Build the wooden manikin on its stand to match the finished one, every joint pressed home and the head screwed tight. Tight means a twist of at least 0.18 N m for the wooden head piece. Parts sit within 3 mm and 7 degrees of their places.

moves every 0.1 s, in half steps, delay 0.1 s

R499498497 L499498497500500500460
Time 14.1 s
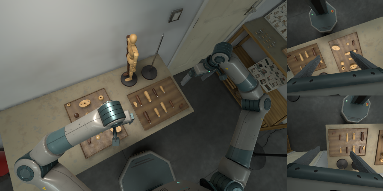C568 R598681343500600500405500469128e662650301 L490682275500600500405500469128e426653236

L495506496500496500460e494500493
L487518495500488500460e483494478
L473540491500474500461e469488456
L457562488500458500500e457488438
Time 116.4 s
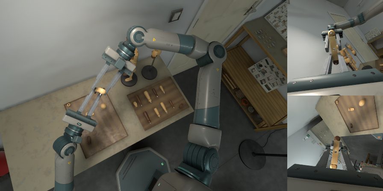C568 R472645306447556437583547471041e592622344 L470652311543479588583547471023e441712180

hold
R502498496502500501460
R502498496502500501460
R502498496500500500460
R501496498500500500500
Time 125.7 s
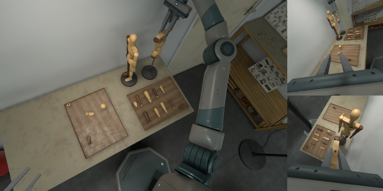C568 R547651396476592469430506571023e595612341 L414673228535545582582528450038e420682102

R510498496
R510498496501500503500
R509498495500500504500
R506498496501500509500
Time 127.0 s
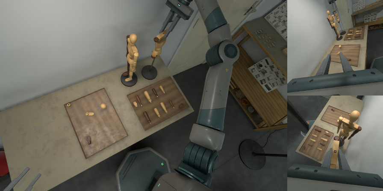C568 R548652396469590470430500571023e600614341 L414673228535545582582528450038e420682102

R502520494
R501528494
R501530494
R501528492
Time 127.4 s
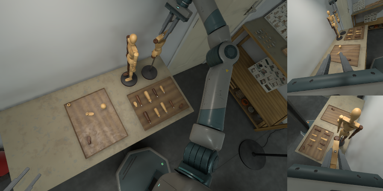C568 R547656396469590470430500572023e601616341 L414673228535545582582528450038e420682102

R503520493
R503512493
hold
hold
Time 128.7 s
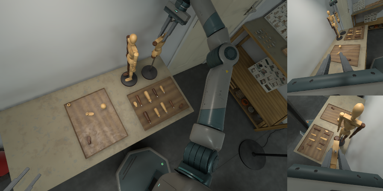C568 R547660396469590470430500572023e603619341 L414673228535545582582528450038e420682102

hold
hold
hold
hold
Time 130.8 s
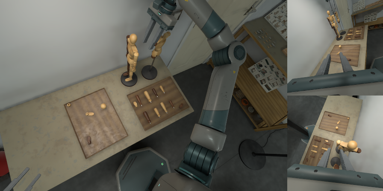C568 R522645369474593474440505580038e605612339 L414673228535545582582528450038e420682102

R396514412501514494500
R393522415501514494500e440478507
R393528420501514494500e431482508
R390532423501514494500e420474505
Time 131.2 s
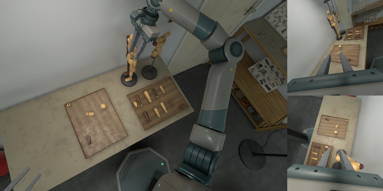C568 R505648354477595477447507584038e598607339 L414673228535545582582528450038e420682102

R386534425501516492500
R385538429501516492500
R385544434501516492500
R385552438501516492500
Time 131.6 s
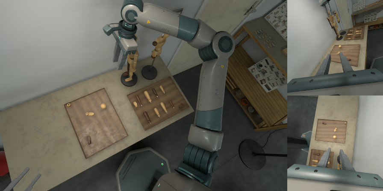C568 R486654342480596480455509589038e585602339 L414673228535545582582528450038e420682102

R385560444503516493500e383482489
R387566450503516493500e378486485
R390572451503516493500e378492481
R394576457503516493500
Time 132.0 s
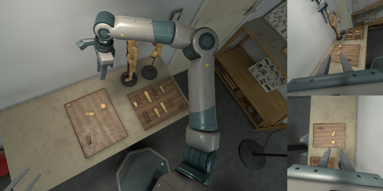C568 R467664333484597483464510593038e566599337 L414673228535545582582528450038e420682102

R398582463505518493500
R403586467505518493500
R404592470505518493500
R403596474505516493500
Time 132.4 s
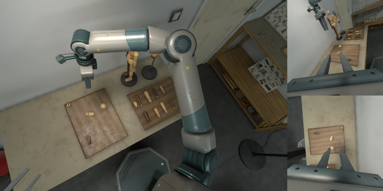C568 R450678327488598487473509596038e546599333 L414674228535545582582528450038e420682102

R401600477506516492500e373564467
R405602479506516492500e374574464
R406606480507516494500
R411610484507516494500
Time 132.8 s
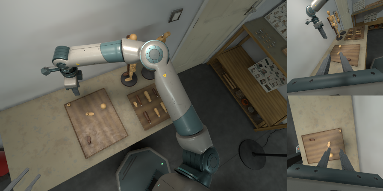C568 R434694323492599491483508598038e525608328 L414674228535545582582528450038e420682102

R416612488507516494500
R421614490507516494500
R423614491507514494500
R426614490507514494500
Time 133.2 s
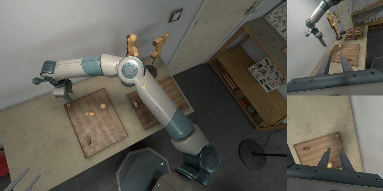C568 R419713320496600495492505600038e507621319 L414674228535545582582528450038e420682102

R430614492509514495500
R442610493508512497500
R459602494506510496500
R477580497
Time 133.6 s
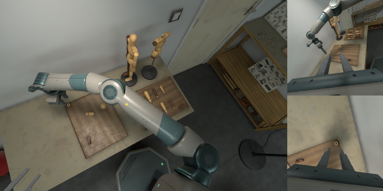C568 R407731319500600498500502600038e491640304 L414674228535545582582528450038e420682102

R492558499
R501532503
R506516502
hold
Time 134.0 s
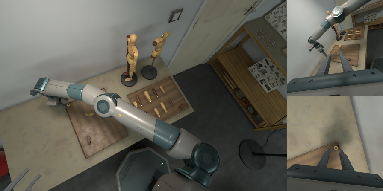C568 R405741319501600499502501600038e484654294 L414674228535545582582528450038e420682102

hold
hold
hold
hold
R509502499502500501495
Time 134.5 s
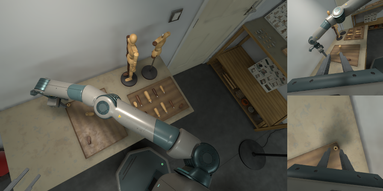C568 R404742319500600500502500600038e484655293 L414674228535545582582528450038e420682102

R509508499502502501500
R511514500
R511518500
R511518500
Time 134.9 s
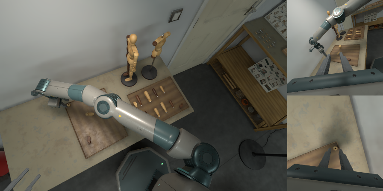C568 R405743319500600500502500600033e484655293 L414674228535545582582528450038e420682102

R509514499499502502500
R506508501
hold
hold
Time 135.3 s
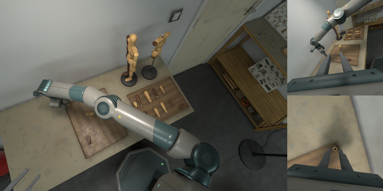C568 R405746320500600500503500600033e484657293 L414674228535545582582528450038e420682102

hold
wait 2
R510496498
R510502498
R512512498
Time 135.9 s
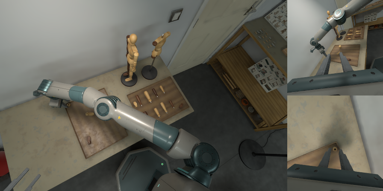C568 R405746320500600500503500600033e484658292 L414674228535545582582528450038e420682102

R510524498
R510532496e484556452
R511528494e485552454
R513518495e490534472
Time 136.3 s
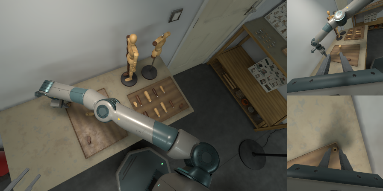C568 R405750320500600500503500600033e483662289 L414674228535545582582528450038e420682102

R512506497e495516487
hold
hold
hold
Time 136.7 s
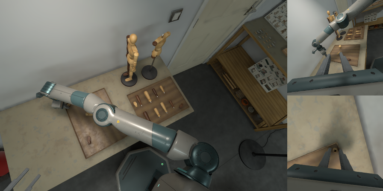C568 R405753320500600500503500600033e482666285 L414673228535545582582528450038e420682102

hold
hold
R512480498500498500500e515480537
R515462500498496499500
R515434500
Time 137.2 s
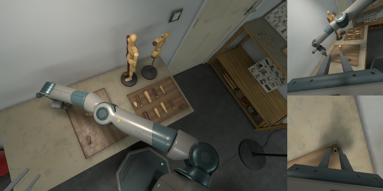C568 R405752320500600500503500600033e482665286 L414674228535545582582528450038e420682102

R512418498497496501500
R506428496
R500454496500500500500
R500488496
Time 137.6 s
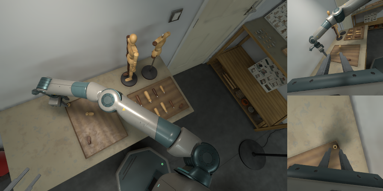C568 R406740320500600499501501600033e487655298 L414673228535545582582528450038e420682102

R499508497502502501500
R504514500
hold
hold
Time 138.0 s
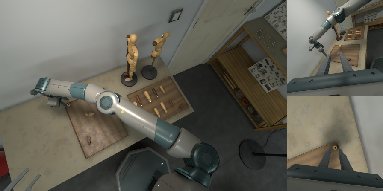C568 R405741320500600500502500600033e486655296 L414674228535545582582528450038e420682102

hold
hold
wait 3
R511496500
hold
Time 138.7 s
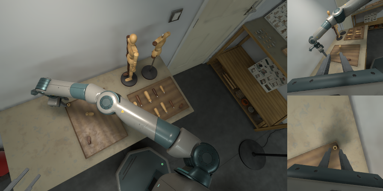C568 R405741320500600500502500600033e486656296 L414674228535545582582528450038e420682102

hold
hold
hold
R505508498
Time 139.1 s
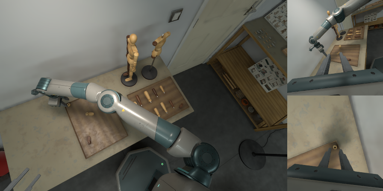C568 R405741320500600500502500600033e487655298 L414673228535545582582528450038e420682102

R505520498
R505536498498502499500
R505536498e466554421
R508526497e473542436
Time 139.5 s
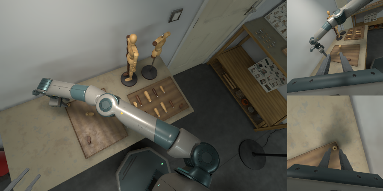C568 R405745320500600499503501600033e485658294 L414673228535545582582528450038e420682102

hold
hold
hold
hold
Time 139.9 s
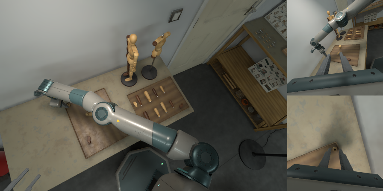C568 R405748320500600499503501600033e482663287 L414673228535545582582528450038e420682102

hold
hold
R514486497e519482543
R518474499499498502500
R522452500
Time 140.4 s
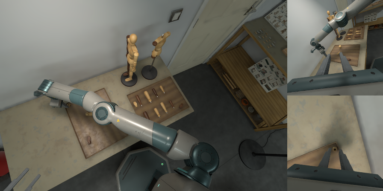C568 R405748320501600500503500600033e482662288 L414674228535545582582528450038e420682102

R519436497
R510444491
R500466489500500500500
R496496490
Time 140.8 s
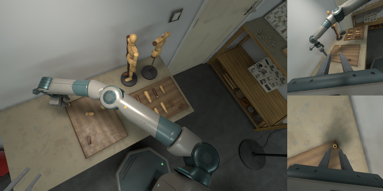C568 R407739320499600500502500600033e489652302 L414673228535545582582528450038e420682102

R495514496
R501518498
R504512500502500501500
hold
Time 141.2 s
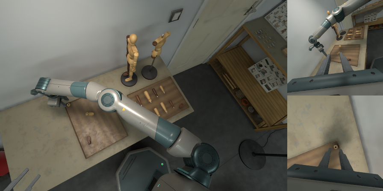C568 R406740319500600500502500600033e487654298 L414674228535545582582528450038e420682102

hold
hold
hold
R504508502500502500500
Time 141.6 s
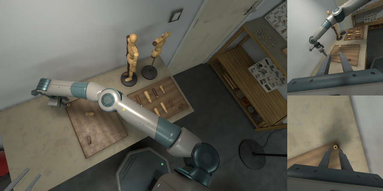C568 R406741319500600500502500600033e487654299 L414673228535545582582528450038e420682102

R501522503
R503536503498502499500e457560412
R506534501e464556422
R508522497e477538447
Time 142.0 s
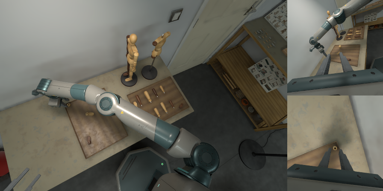C568 R405744320500600500503500600033e485658293 L414673228535545582582528450038e420682102

hold
hold
R510498498502500501500
hold
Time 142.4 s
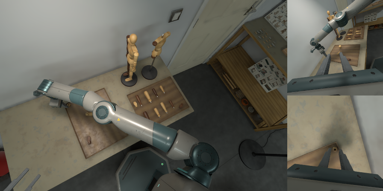C568 R405747320500600500503500600033e482663287 L414674228535545582582528450038e420682102

hold
hold
hold
R513482499
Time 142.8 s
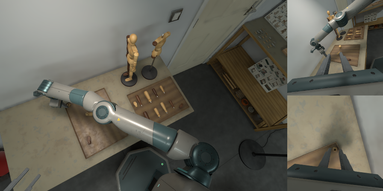C568 R405748320500600500503500600033e482663287 L414674228535545582582528450038e420682102

R517466501
R518446503
R519438502
R512452497
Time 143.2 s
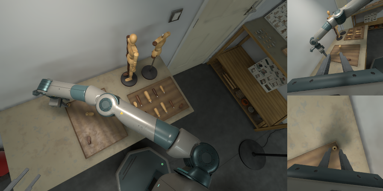C568 R406744320500600501503499600033e486657296 L414674228535545582582528450038e420682102

R506478492
R499506491
R500518496
R502516496
